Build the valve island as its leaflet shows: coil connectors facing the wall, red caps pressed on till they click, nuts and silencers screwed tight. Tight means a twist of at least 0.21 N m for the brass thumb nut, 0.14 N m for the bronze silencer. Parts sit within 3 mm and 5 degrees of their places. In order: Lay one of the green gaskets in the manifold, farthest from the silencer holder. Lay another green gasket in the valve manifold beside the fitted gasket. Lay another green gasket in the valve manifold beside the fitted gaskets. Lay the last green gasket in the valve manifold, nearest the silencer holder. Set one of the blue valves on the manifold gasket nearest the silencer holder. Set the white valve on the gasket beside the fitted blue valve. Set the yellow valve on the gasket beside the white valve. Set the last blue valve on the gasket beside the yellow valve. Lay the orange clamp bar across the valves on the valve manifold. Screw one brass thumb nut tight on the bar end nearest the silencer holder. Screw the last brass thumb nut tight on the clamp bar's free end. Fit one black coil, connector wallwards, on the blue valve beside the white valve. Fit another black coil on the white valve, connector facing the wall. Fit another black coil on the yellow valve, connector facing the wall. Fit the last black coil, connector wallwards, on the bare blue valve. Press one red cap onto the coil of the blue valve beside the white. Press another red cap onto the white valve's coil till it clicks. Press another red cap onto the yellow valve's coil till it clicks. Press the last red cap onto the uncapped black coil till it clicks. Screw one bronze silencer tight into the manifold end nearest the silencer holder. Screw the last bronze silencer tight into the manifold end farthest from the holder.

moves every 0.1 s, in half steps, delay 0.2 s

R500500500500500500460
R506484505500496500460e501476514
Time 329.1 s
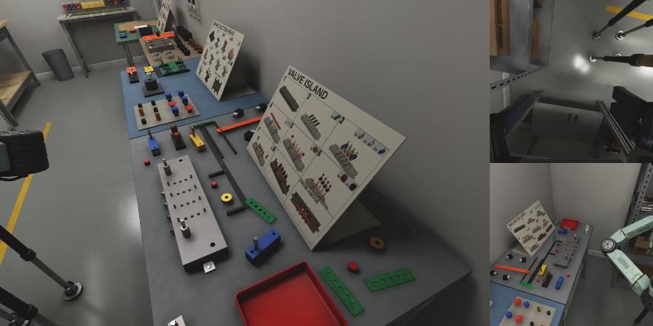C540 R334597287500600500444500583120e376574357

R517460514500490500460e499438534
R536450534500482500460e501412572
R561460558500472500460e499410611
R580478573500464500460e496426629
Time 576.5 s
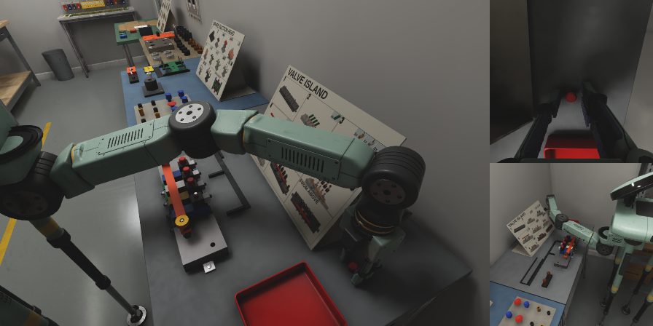C540 R551624314500600500540500409034e474568360

hold
hold
hold
hold
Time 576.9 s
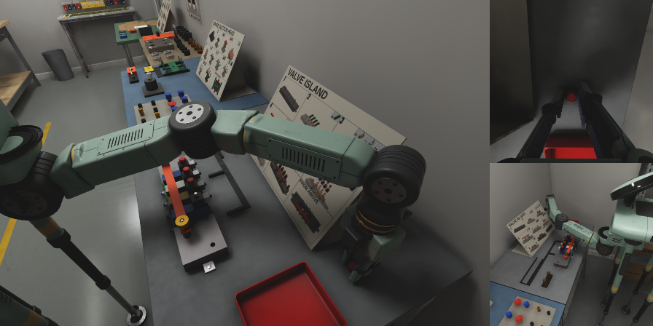C540 R551624314499600500540500408016e474568360

hold
hold
hold
hold
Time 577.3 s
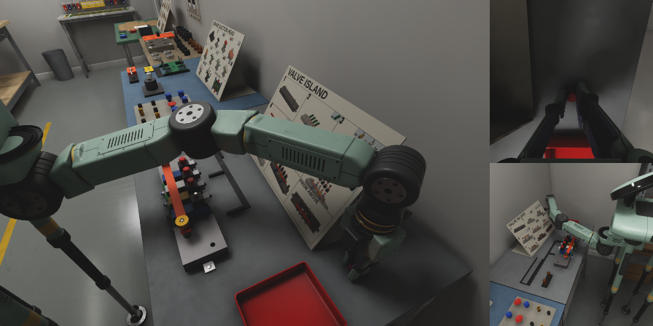C540 R551624314499600500540500408016e474568360

R497470500
R493436502
R480404504
R463396505
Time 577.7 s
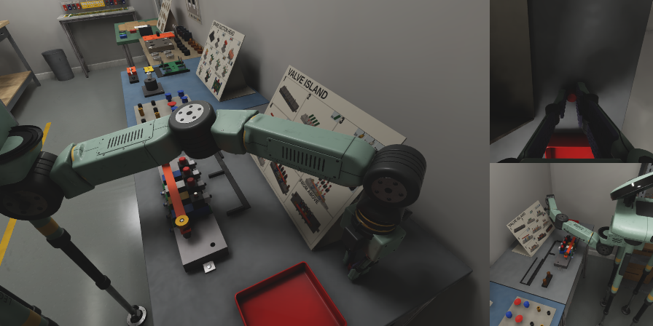C540 R551619314499600499540500408015e474564360

R438402510
R416418514
R398444517
R386466517
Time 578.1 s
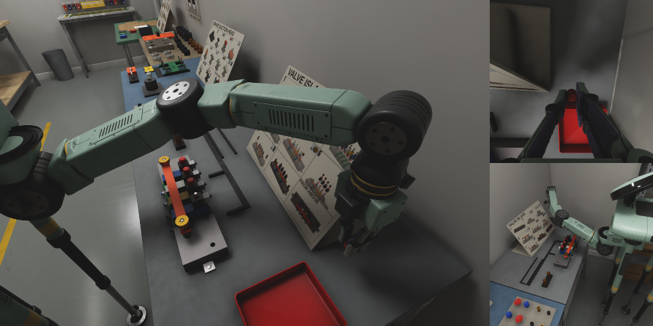C540 R538597316501600500540499408015e467552369

R378486518e449482586
R378496521e453500581
R378500526500500503500e449502580
R379500532
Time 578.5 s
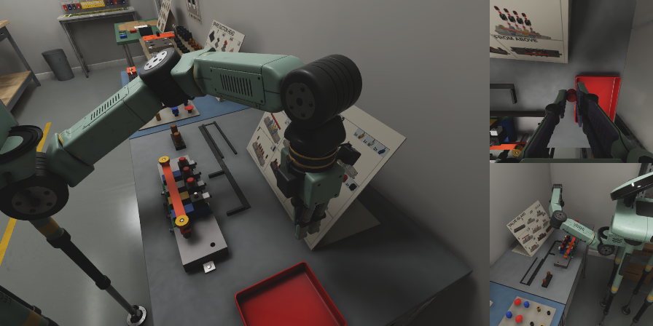C540 R514592319501600500540499408015e456548388

R382500540
R387502550
R396502564
R404502573
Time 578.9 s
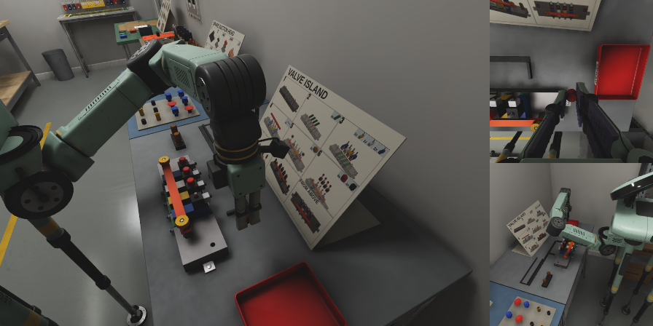C540 R491592326501600500540499408015e441546404

R416502575e418526566
R427506571e423532558
R450516552e442524539
R468524533e455508524
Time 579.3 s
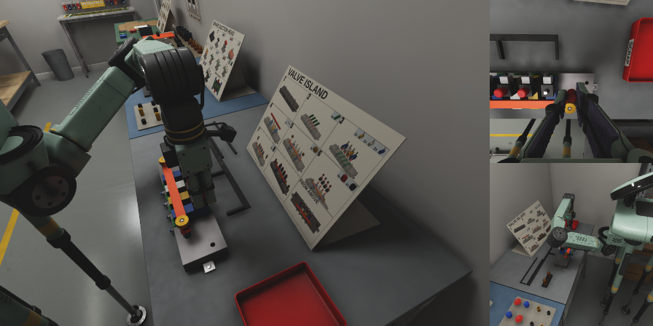C540 R472592341501600500540499408015e423551418

R485518514e475498510
Re490496502
hold
hold
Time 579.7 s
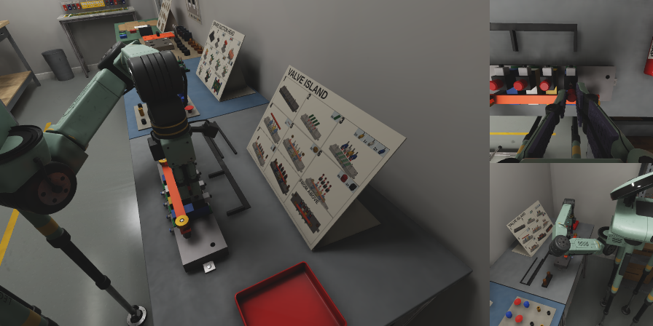C540 R466596347500600500540500408015e417551421

R510502506
R519504511
R515506508
hold
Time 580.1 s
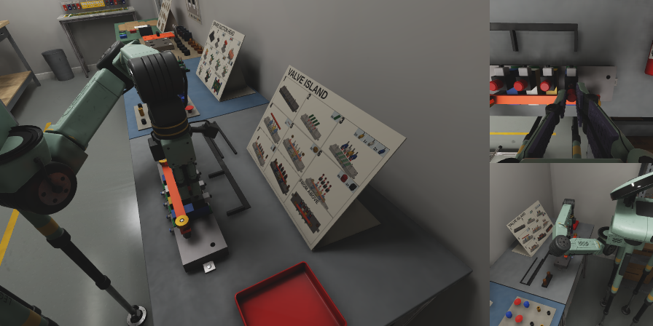C540 R468596348499600500540500408015e417552421

R500506500
R500512500
R500518500
R500522500
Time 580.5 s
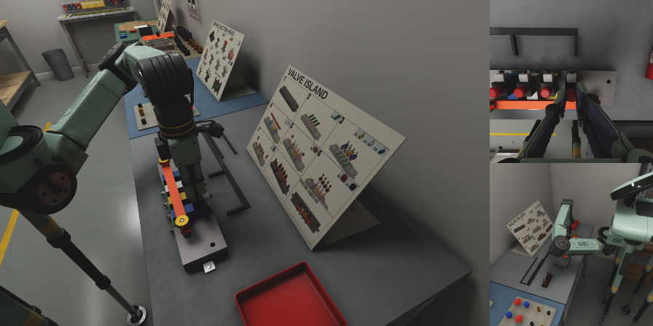C540 R468597349500600500540500408015e417553422

R500518500
R500514500
hold
hold
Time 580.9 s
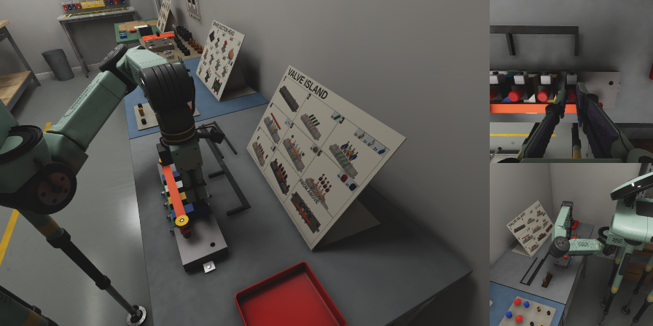C540 R468600349500600500540500408015e417554422

R500504500
R500496500
R500494500
hold
hold
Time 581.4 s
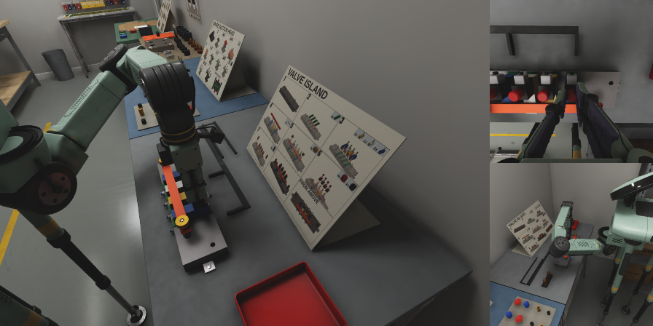C540 R468600349500600500540500408015e417553422

R500500500
hold
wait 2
R500500500500500500510
hold
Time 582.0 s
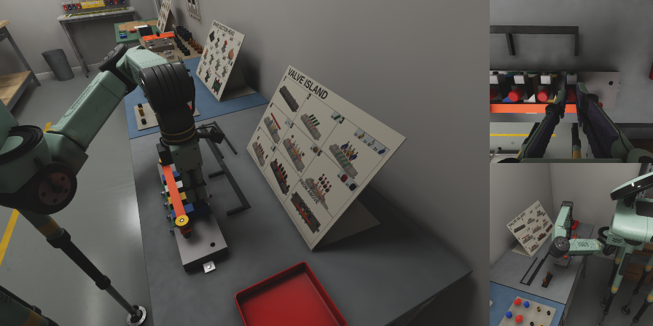C540 R468600349500600500540500408015e417553422

hold
hold
hold
hold
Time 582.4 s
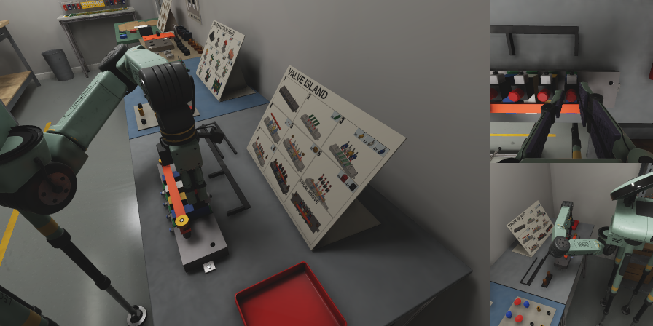C540 R468600349500600500540500408025e417553422

R500474500
R498450506
R488452532500496500500
R477466562500490500514
R468484589500486500500
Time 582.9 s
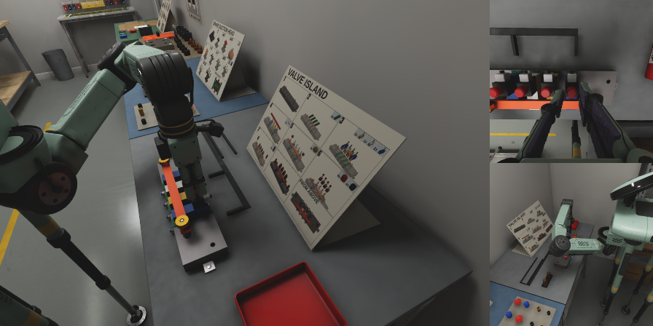C540 R468593350500600500540500409025e414551422

R461496602500484500500e393518528
R459500608502484501500e382510519
R456500611502484501500e380498504
R458500612502484501500e381498497
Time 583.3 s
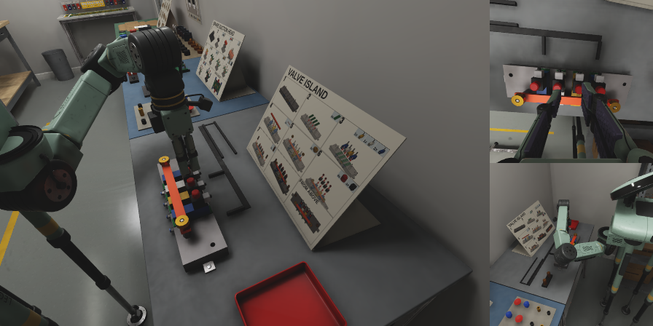C540 R461590369501600499550499413040e392554428

R459500610502484501500e396502491
R460500609502484501500e401494482
R459500608502484501500e415500482
R458500609502484501500e425500479
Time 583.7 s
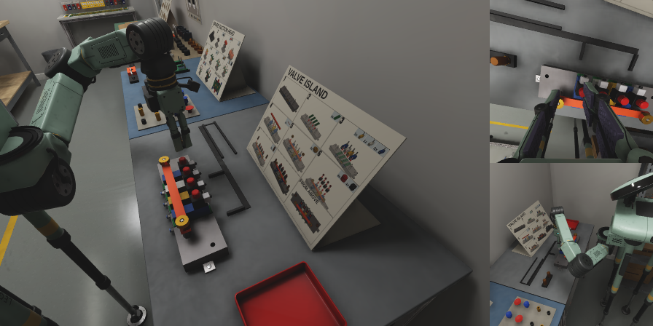C540 R451590393500600499560499420039e369555426

R458502612500482500500e433490473
R459504613503482500500e445496478
R460508609503484500500
R462520607502484501500
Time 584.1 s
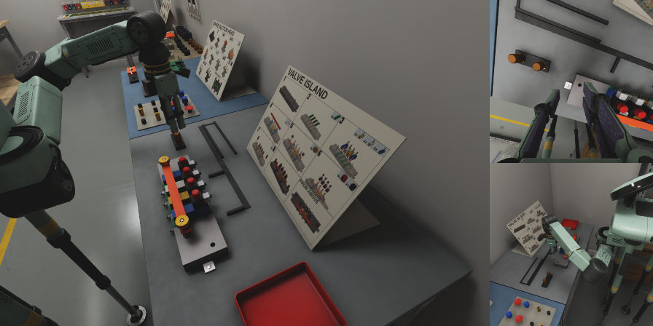C540 R442590417500600499570499428039e354554421

R463532603502484501500e471498485
R466548587503486500500e473496485
R475558565503488500500
R487558539503492500500
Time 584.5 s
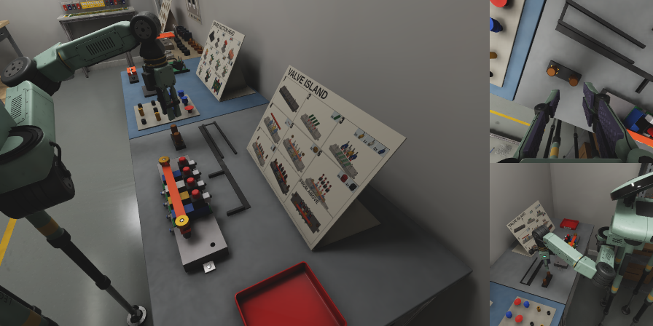C540 R433596439500600499578499437039e348556419

R497550519
R502526504
R500508500500498500500
hold
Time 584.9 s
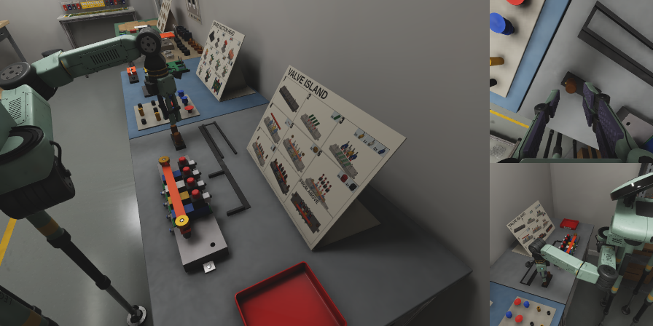C540 R431607446500600500581500441039e346561419

hold
R501518498
R503534500
R502536501
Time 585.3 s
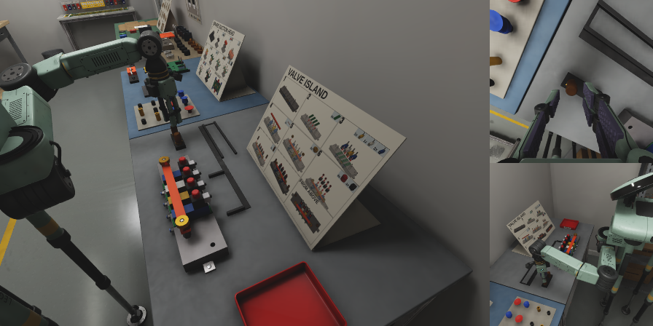C540 R431607446500600500581500441039e346561419

R500528500
R500520500
R500514500
R500508500
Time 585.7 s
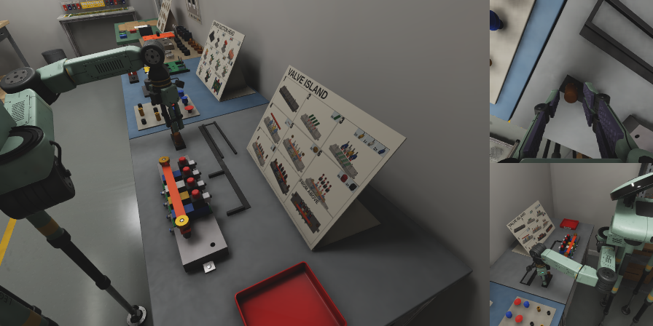C540 R431614446500600499581500441040e345564420

hold
hold
R500500500500500500480
hold
hold
